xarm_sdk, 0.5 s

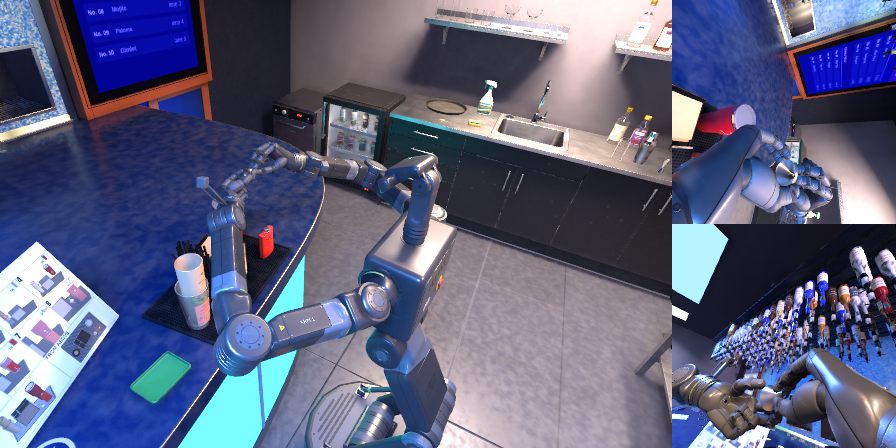R 461 98 404, 15 96 -23, 34 17 93, 3, tips 15 36 124, 23 54 126, 7 54 126, -10 41 62, -21 40 56. L 462 135 399, 6 -97 23, -86 6 50, 36, tips 14 -21 125, 23 -70 125, 6 -72 125, -10 -42 57, -22 -41 52. Base. Camera -227 844 948, 39 -71 -59, -85 -52 7
right.set_servo_cartesian([460.7, 98.2, 404.1, 103.9, -17.5, 167.0])
right.set_gripper_position(27)
right.move_thumb(15.2, 35.8, 124.4)
right.move_index(23.4, 53.9, 125.6)
right.move_middle(6.8, 53.6, 125.6)
right.move_ring(-9.7, 40.7, 61.6)
right.move_little(-20.9, 39.5, 55.7)
left.set_servo_cartesian([462.0, 135.5, 398.9, 65.2, -56.7, 24.9])
left.set_gripper_position(315)
left.move_thumb(14.5, -20.7, 124.8)
left.move_index(23.4, -70.5, 125.2)
left.move_middle(6.5, -72.1, 125.3)
left.move_ring(-9.9, -42.5, 57.2)
left.move_little(-21.9, -41.5, 51.9)
base.move(0.0, 0.0, 0.0)

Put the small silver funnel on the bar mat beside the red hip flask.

right.set_servo_cartesian([461.1, 98.3, 404.1, 103.8, -17.5, 166.9])
right.set_gripper_position(0)
right.move_thumb(15.2, 39.2, 123.8)
right.move_index(22.9, 51.9, 124.9)
right.move_middle(6.6, 51.4, 124.6)
right.move_ring(-9.8, 41.0, 61.4)
right.move_little(-20.5, 39.5, 55.7)
left.set_servo_cartesian([462.1, 135.3, 399.0, 65.2, -56.7, 24.8])
left.set_gripper_position(460)
left.move_thumb(15.3, -12.8, 124.8)
left.move_index(23.4, -79.5, 125.2)
left.move_middle(6.5, -80.1, 125.3)
left.move_ring(-9.9, -42.3, 63.0)
left.move_little(-22.0, -40.8, 56.5)
